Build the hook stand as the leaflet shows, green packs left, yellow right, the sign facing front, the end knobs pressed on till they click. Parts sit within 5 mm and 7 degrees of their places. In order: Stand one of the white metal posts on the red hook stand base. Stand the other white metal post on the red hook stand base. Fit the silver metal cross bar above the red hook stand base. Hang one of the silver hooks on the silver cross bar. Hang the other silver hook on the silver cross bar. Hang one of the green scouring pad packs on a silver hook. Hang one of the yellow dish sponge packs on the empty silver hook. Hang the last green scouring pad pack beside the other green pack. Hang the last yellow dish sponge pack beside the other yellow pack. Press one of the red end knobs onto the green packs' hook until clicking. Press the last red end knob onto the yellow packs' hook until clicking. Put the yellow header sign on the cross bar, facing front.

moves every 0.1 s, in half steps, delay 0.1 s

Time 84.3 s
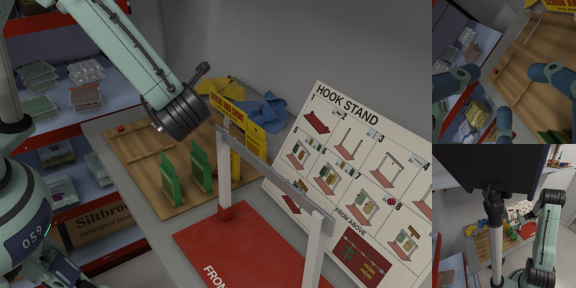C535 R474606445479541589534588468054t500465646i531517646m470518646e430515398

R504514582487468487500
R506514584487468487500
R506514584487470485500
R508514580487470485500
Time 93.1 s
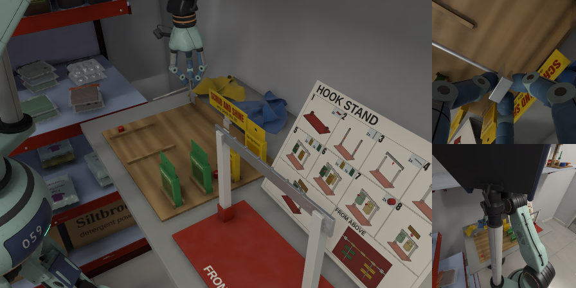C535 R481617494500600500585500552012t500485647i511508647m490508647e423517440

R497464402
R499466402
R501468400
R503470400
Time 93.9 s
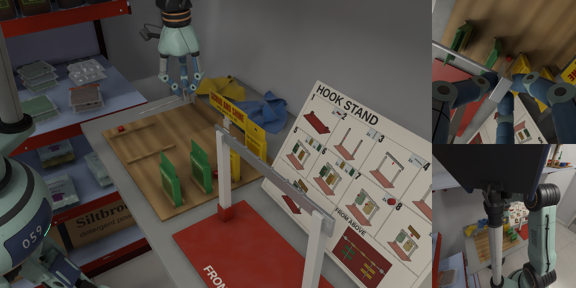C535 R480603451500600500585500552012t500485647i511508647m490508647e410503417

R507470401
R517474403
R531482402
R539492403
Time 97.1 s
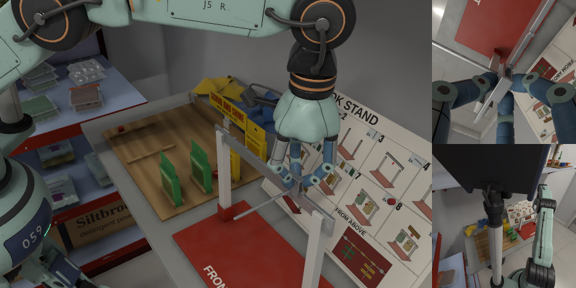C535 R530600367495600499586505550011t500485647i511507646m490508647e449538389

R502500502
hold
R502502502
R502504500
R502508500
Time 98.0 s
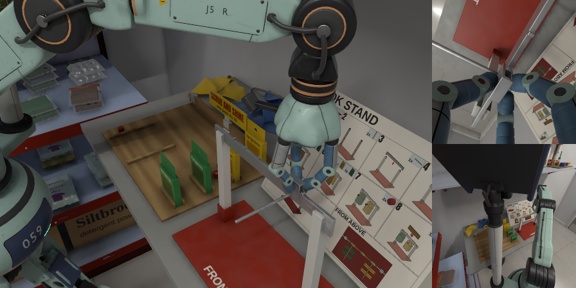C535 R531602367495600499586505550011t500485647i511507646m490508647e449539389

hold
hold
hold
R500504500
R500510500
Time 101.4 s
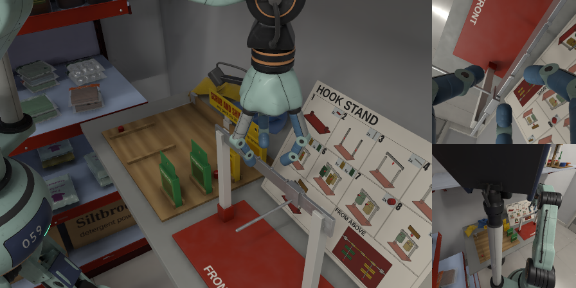C535 R518596379498600499585502552046t500469646i527516646m473516646e434519396

R436504589
R440508592
R442504594
R446500592
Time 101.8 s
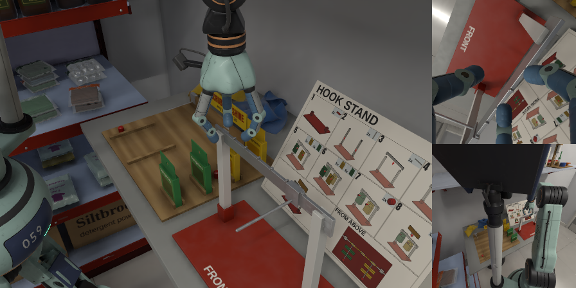C535 R502597401500600499585500553046t500469646i527516646m473516646e418507405

R448500592
R450502592
R450504592
R452506592
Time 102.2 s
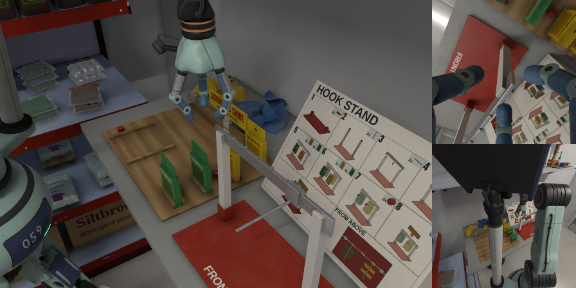C535 R490597421500600499585500553046t500469646i527516646m473516646e409502409

R465514595
R477522604
R487526607
R495526605502502500500
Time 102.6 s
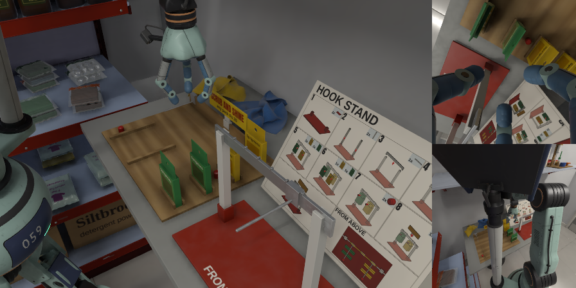C535 R484600439500600499585501553046t500469646i527516646m473516646e409502413

R497530598
R497532598
R493532601
R487534605
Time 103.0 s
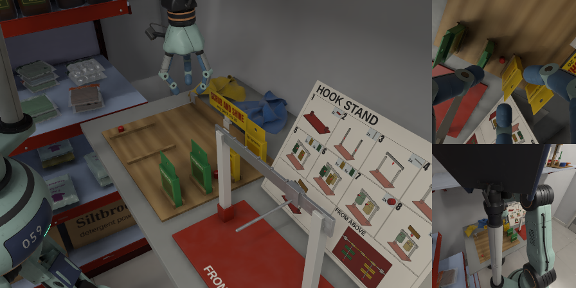C535 R482606462500600499585501552046t500469646i527516646m473516646e415506422

R487532607
R493530607
R499530604
R503532604
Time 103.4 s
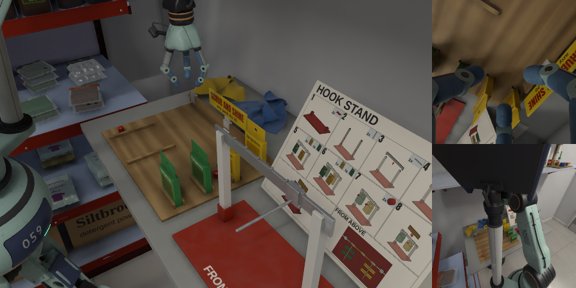C535 R480614487500600499585501552046t500469646i527516646m473516646e422515438

R503534604
R501536604
R499536600
R499534596
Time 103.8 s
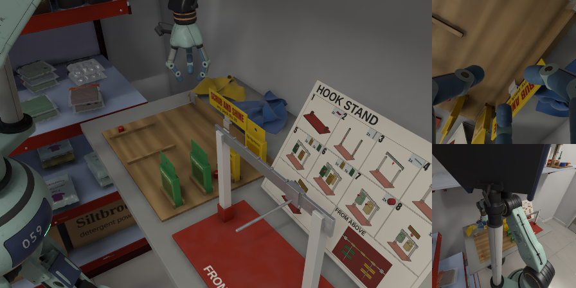C535 R480620507499600499585501552046t500469646i527516646m473516646e425524450

R497534598
R497536600
R497548596
R500560582
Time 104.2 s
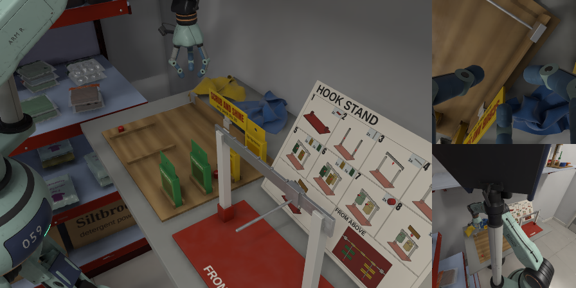C535 R479627529499600499585501552046t500469646i527516646m473516646e428539464

R502560552
R502554528
R501542512
R502528506
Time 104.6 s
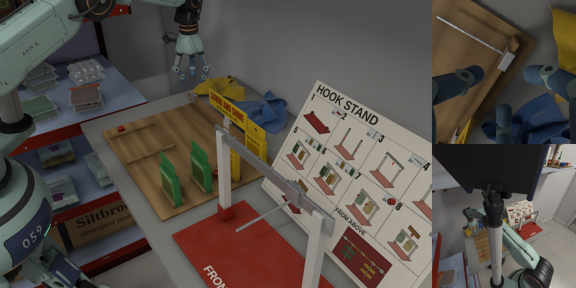C535 R479641542499600499585501552046t500469646i527516646m473516646e429556475

R502518504
R502510502
R502506500
hold
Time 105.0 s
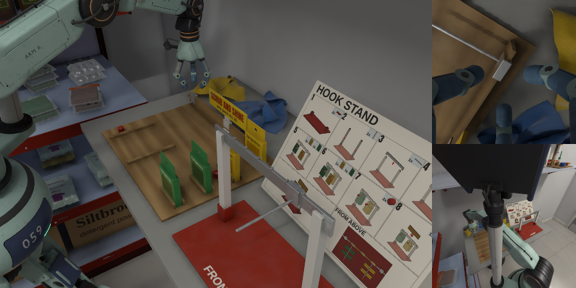C535 R479644543500600500585500552046t500469646i527516646m473516646e430558475

hold
hold
R500508500
R500516500
R502528500
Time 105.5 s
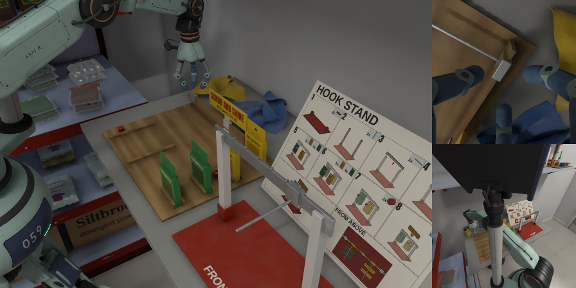C535 R480645543500600500585500552046t500469646i527516646m473516646e430559475

R500534500
R500530500
R500524500
R500518500
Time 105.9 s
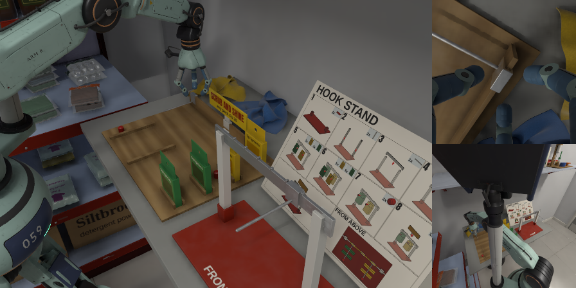C535 R480652542500600500585500552046t500469646i527516646m473516646e431562476

R500512500
R500506500
R500504500
hold
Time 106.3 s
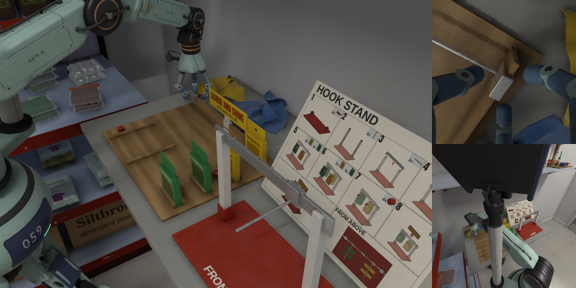C535 R480654542500600500585500552046t500469646i527516646m473516646e431563476

hold
hold
Rt500505502i496497501m504497501
hold
Rt500506501i495497501m504497501
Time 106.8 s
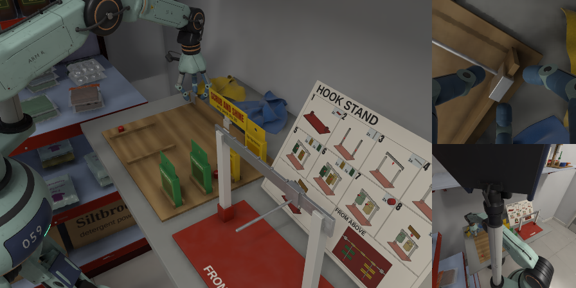C535 R480655542500600500585500552040t500472648i524514647m476514647e431563477

Rt500509500i495498501m505497501
Rt500510499i495498501m505497501
Rt500510498i494497500m506497500
Ri493496499m507496499
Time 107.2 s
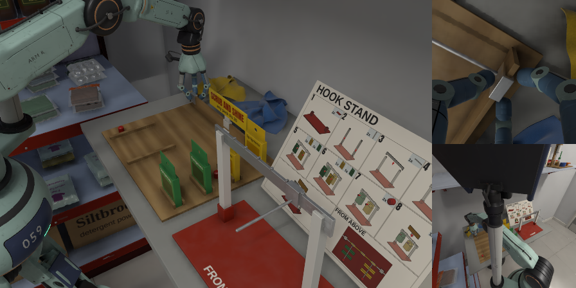C535 R480655542500600500585500552026t500482648i520512648m480511648e431563477

Rt500504499i493496498m507496498
Rt500506499i493495498m508496498
Rt500508498i493494498m508495498
Rt500510496i493493497m508494497
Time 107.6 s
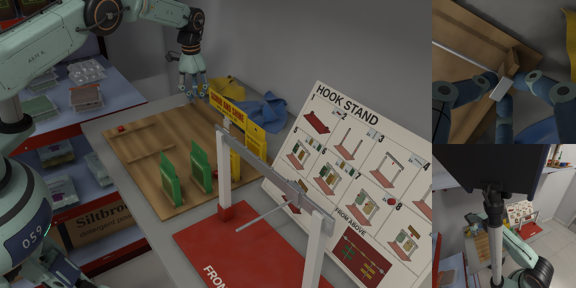C535 R480655542500600500585500552016t500484648i514509648m487509648e431563477

Rt500511495i493492496m508492496
Rt500512493i493490495m506491495
R500496500t500513492i494489495m504490495
R500490500
R498482500
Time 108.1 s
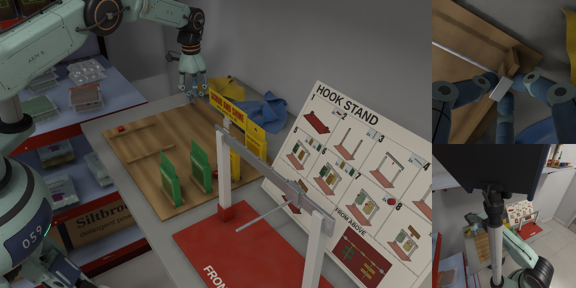C535 R480654542500600500585500552013t500485647i512508647m489508647e431563476

R498476500
R498474498
R500474498
R500474500
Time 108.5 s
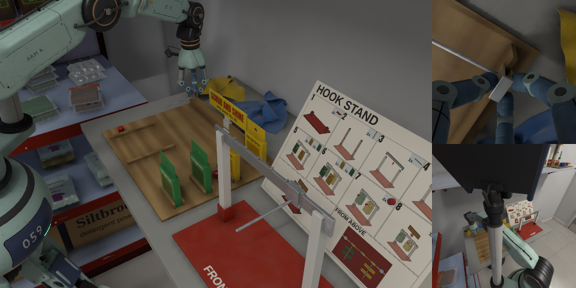C535 R480650542500600500585500552013t500485647i512508647m489508646e430560476

R500472502
R500476502
R500482500
hold
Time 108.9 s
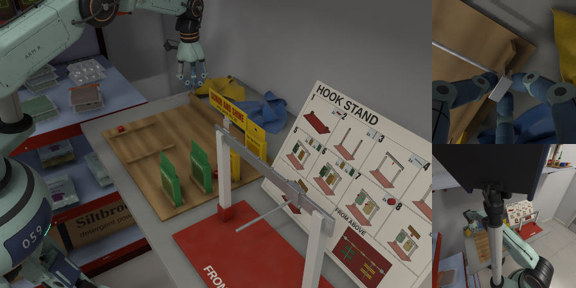C535 R479644543500600500585500552013t500484647i512508647m489508646e430557475

hold
R500500500
R500498500
hold
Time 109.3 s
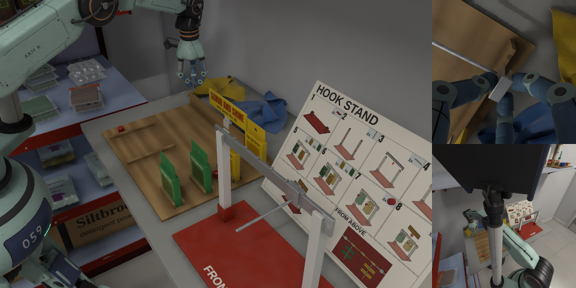C535 R479643542500600500585500552013t500484647i512508647m489508646e430557475

hold
R496484494
R491462485
R488438465
R488426445
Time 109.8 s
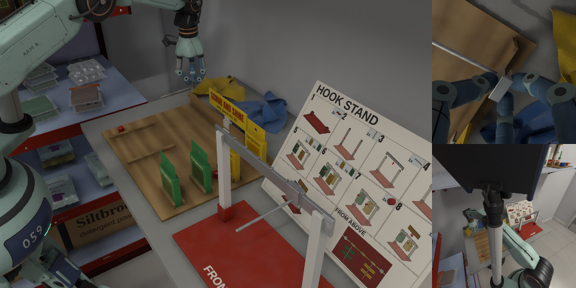C535 R478638540500600500585500552013t500484647i512508647m489508646e428548471

R491434424
R494452408
R499464402
R501466402
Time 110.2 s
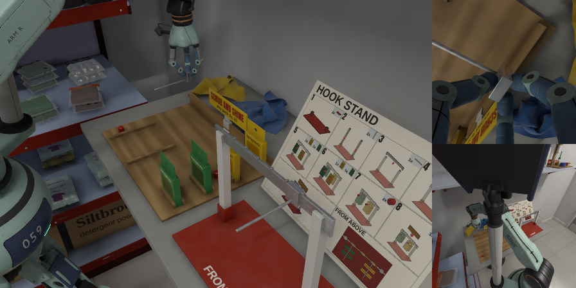C535 R476626526500600501585499552013t500484647i512508647m489508646e426533461

R501466404
R499466404
R499466406
R499462402
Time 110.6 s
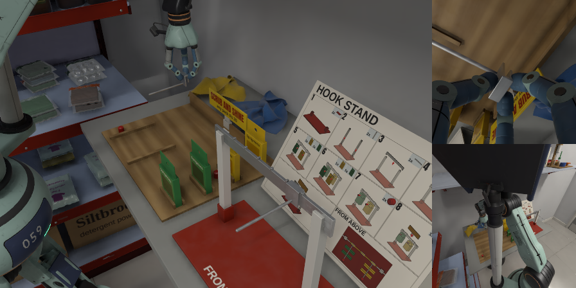C535 R476618502500600501585500552012t500484647i512508647m489508646e422517443

R497464402498498502500
R497468400
R499470398498500502500
R501470398496502502500
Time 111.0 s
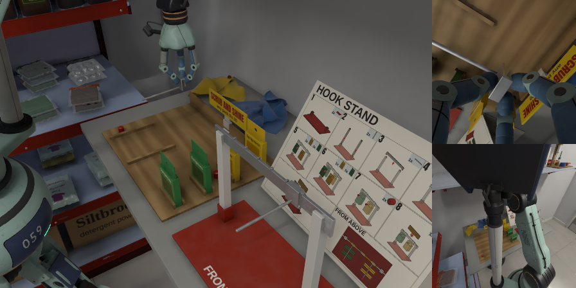C535 R476612483500600501585500553012t500484647i512508647m489508646e417510432

R505470399496502502500
R505470399
R505470399498502504500
R503470398
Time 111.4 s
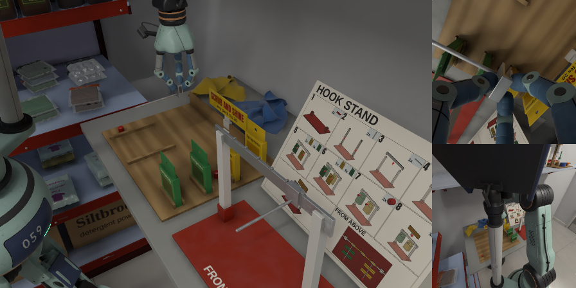C535 R477605462499600500585501552012t500485647i512508647m489508646e411504421

R505472397
R509472397496500502500
R517474401
R527476404498502502500
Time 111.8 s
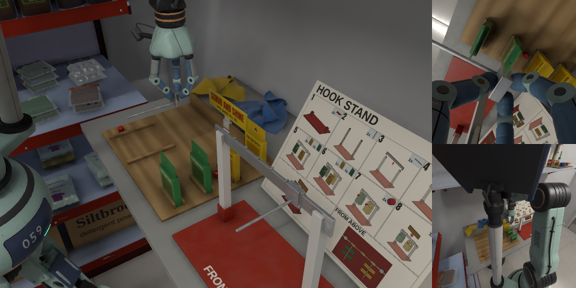C535 R478598437496600499586503552012t500485647i511508647m489508646e405500411

R540482409
R550488412
R558492416
R564494415
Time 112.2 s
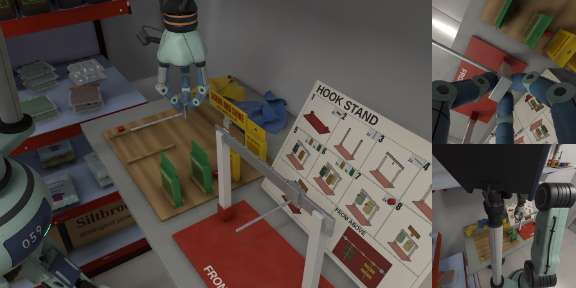C535 R485595420495600500586504551012t500485647i511507647m489508646e407502408

R573498423
R583500430
R573506451
R556510470
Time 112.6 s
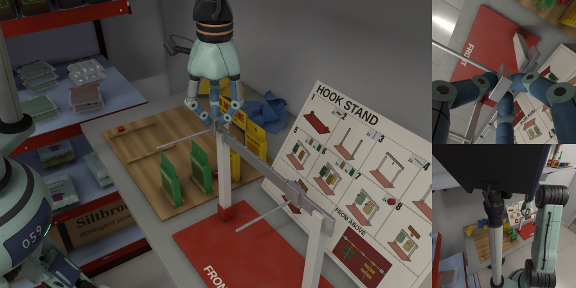C535 R503594401495600500586504551012t500485647i511507647m489508646e423510404

R537512485
R524512496
R514510501
R508506501
